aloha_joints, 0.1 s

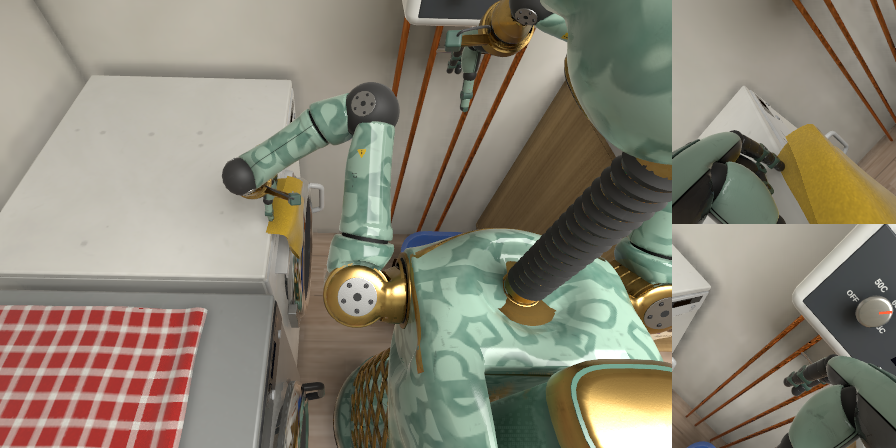R joints 148 2 75 68 114 86 -118, 394 16 1092, 0 0 -100, 100 0 0, 81, tips 13 -10 103, 18 89 104, 3 90 105. L joints 127 -9 -68 127 -76 72 59, 333 343 862, 0 1 -100, -100 0 0, 53, tips 16 7 103, 13 -81 106, 5 -37 62. Torso joints 573. Camera -115 217 1439, 56 -1 -83, 1 -100 2
[2.216, -0.160, -1.185, 2.221, -1.322, 1.264, 1.036, 0.66, 0.016, 0.007, 0.103, 0.013, -0.081, 0.106, 0.005, -0.037, 0.062, 2.576, 0.040, 1.314, 1.180, 1.995, 1.497, -2.064, 1.00, 0.013, -0.010, 0.103, 0.018, 0.089, 0.104, 0.003, 0.090, 0.105, 0.573]

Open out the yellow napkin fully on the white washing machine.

[2.205, -0.158, -1.178, 2.215, -1.321, 1.258, 1.039, 0.66, 0.017, 0.007, 0.103, 0.014, -0.081, 0.106, 0.005, -0.036, 0.062, 2.575, 0.036, 1.314, 1.173, 1.995, 1.499, -2.067, 1.00, 0.013, -0.010, 0.103, 0.018, 0.089, 0.104, 0.003, 0.090, 0.105, 0.573]
